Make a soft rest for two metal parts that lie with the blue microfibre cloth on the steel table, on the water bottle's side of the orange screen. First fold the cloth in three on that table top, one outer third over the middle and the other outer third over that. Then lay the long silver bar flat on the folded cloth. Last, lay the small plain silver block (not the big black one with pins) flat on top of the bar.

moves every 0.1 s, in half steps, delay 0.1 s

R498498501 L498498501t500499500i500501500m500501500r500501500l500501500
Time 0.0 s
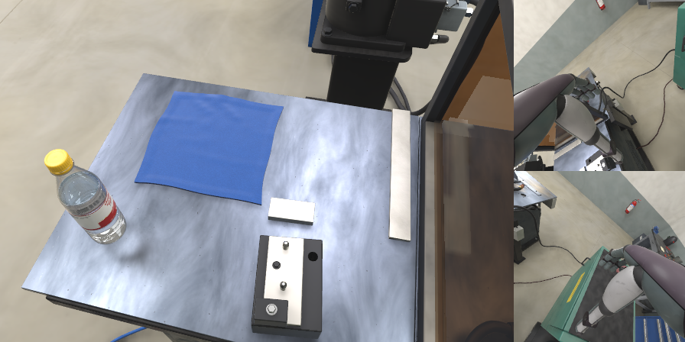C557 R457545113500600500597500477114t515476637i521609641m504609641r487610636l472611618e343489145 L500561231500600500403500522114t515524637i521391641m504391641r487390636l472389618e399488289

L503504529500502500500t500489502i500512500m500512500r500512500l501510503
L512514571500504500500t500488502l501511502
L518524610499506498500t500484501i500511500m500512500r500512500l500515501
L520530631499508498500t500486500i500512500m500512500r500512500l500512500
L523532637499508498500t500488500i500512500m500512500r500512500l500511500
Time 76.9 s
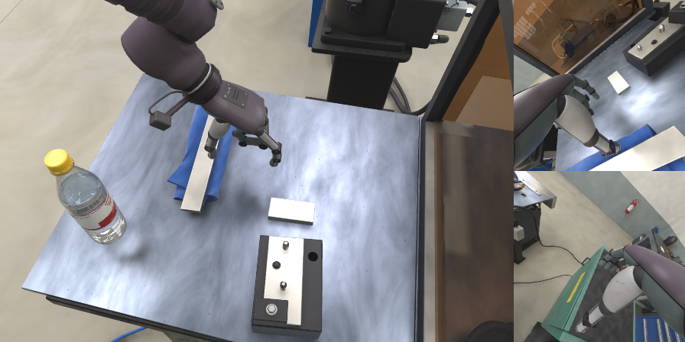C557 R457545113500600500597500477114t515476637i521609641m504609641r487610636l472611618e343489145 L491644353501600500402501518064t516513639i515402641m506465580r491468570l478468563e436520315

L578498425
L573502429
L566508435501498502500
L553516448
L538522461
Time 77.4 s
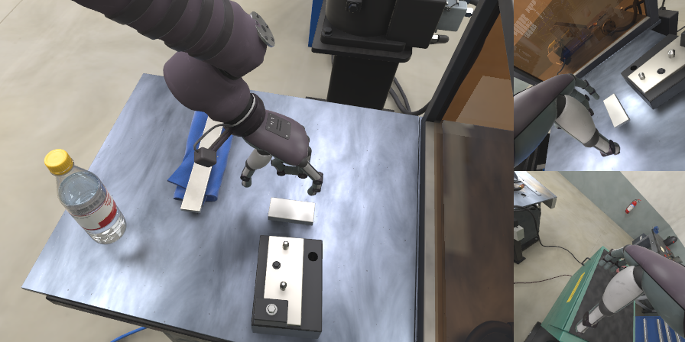C557 R457545113500600500597500477114t515476637i521609641m504609641r487610636l472611618e343489145 L507646339500600500401500516064t515513640i515403641m506465580r491468570l478468563e442520307

L522518477
hold
hold
L499500498
hold
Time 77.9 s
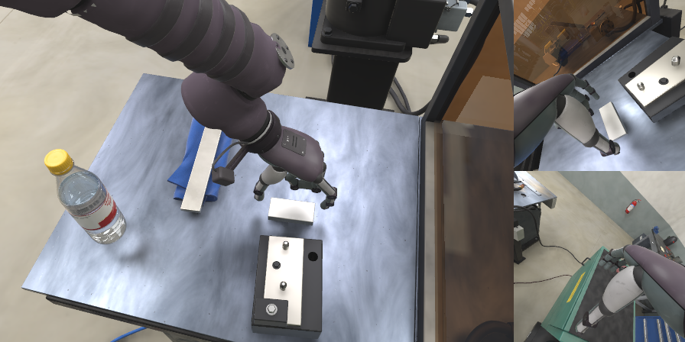C557 R457545113500600500597500477114t515476637i521609641m504609641r487610636l472611618e343489145 L511648335500600500401500515064t515513640i515403641m506465580r491468570l478468563e446522305

hold
L499514498
L499530496
L499538496
L499536498
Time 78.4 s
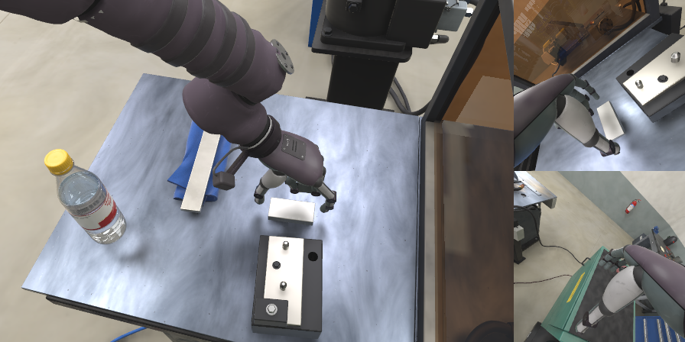C557 R457545113500600500597500477114t515476637i521609641m504609641r487610636l472611618e343489145 L511652335500600500401500515064t515513640i515403641m506465580r491468570l478468563e447525307

L497528500
L499520498
hold
hold
hold
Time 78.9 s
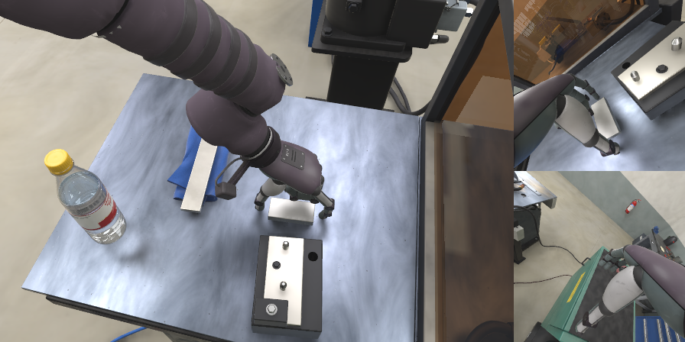C557 R457545113500600500597500477114t515476637i521609641m504609641r487610636l472611618e343489145 L511657335500600500401500515064t515513640i515403641m506465580r491468570l478468563e448528308

Lt500495500i500504500
hold
Lt500495500i500504500
Lt500496500i500504500
Lt500495500i500504500
Lt500495500i500504500
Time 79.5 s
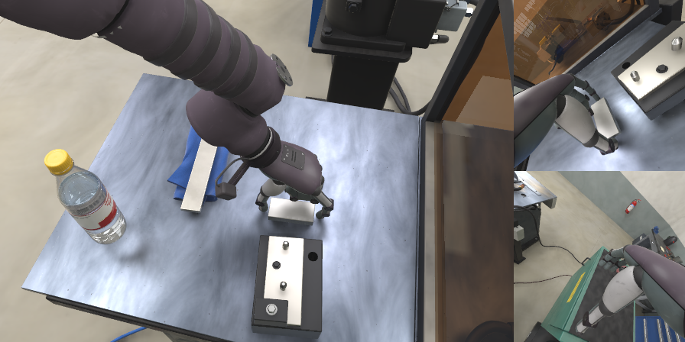C557 R457545113500600500597500477114t515476637i521609641m504609641r487610636l472611618e343489145 L511657335500600500401500515053t515505640i515409641m506465580r491468570l478468563e448528309

Lt500496499i500504500
Lt500500499i500504500
Lt500495501i500505500m500500499r500500499
Lt500486501i501514499m500500497r500499497l500499497
Lt501475500i502523497m500500496r500500496
Lt501475499i502524496m500500496r500500496l500500497
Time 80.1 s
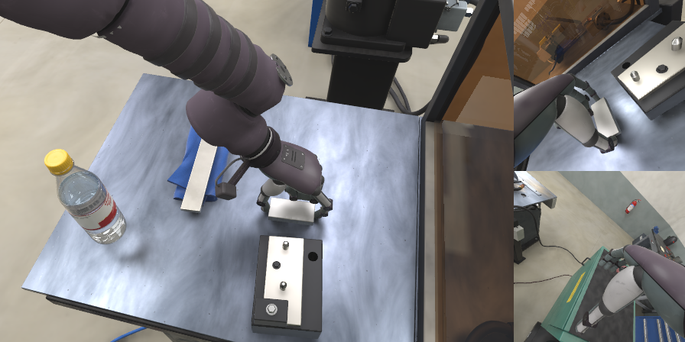C557 R457545113500600500597500477114t515476637i521609641m504609641r487610636l472611618e343489145 L511657335500600500401500515048t515502640i515412641m506465578r491467568l478468561e448528309

Lt501474499i501526496m500500496r500499496l500499497
Lm500500496r500499496
Lm500500496r500499497l500499497
Lm500500496r500499497l500499497
hold
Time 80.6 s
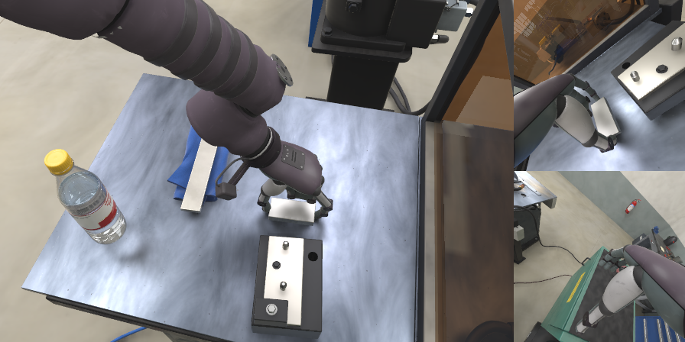C557 R457545113500600500597500477114t515476637i521609641m504609641r487610636l472611618e343489145 L511657335500600500401500515047t515501640i515412641m506465571r491466562l478466556e448528308

Lm500499496r500499497l500499497
hold
Lr500499497l499499498
Lm500498498r500498498
hold
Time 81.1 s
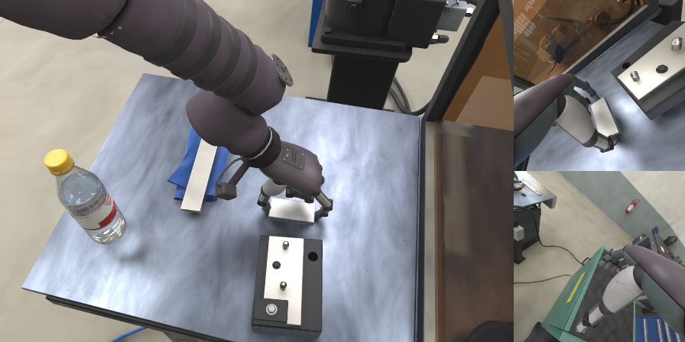C557 R457545113500600500597500477114t515476637i521609641m504609641r487610636l472611618e343489145 L511657335500600500401500515048t515501640i515412641m506464567r491465558l477465552e448528308

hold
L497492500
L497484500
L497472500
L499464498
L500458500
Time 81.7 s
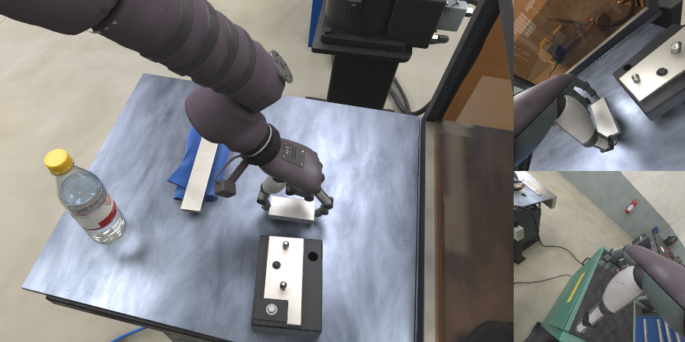C557 R457545113500600500597500477114t515476637i521609641m504609641r487610636l472611618e343489145 L511654335500600500401500515049t515501640i515412641m506462565r491463557l477465552e447525308

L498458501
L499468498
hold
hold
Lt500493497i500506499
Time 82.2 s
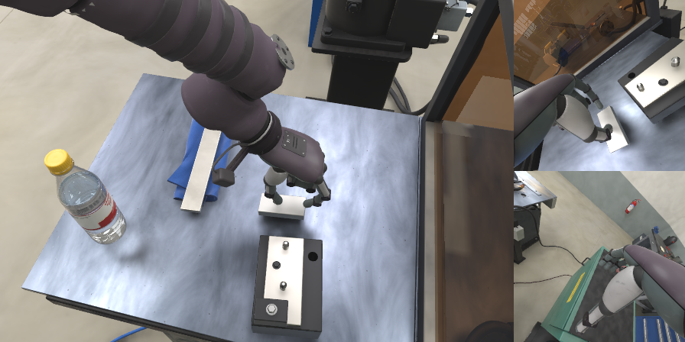C557 R457545113500600500597500477114t515476637i521609641m504609641r487610636l472611618e343489145 L511648335500600500401500515012t516477639i516437637m506462565r491463557l477465552e446522306

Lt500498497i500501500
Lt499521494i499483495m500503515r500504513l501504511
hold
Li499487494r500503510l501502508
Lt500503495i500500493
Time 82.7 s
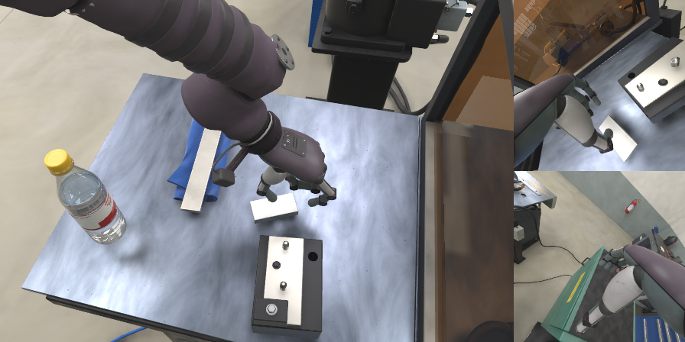C557 R457545113500600500597500477114t515476637i521609641m504609641r487610636l472611618e343489145 L511648335500600500401500515036t515495633i515422632m506465580r491468570l478468563e446522306

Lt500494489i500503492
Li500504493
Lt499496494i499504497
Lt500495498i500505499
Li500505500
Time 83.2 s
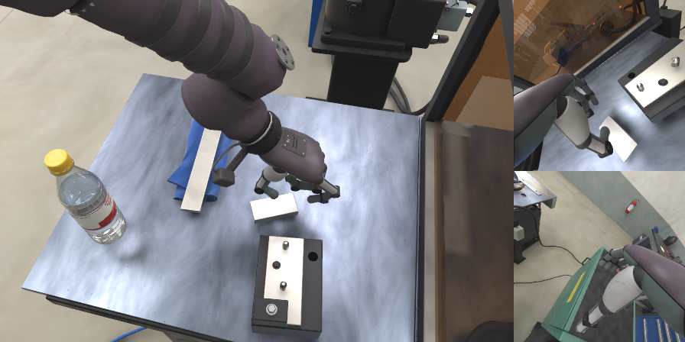C557 R457545113500600500597500477114t515476637i521609641m504609641r487610636l472611618e343489145 L511648335500600500401500515027t515489622i515428623m506465580r491468570l478468563e446522306

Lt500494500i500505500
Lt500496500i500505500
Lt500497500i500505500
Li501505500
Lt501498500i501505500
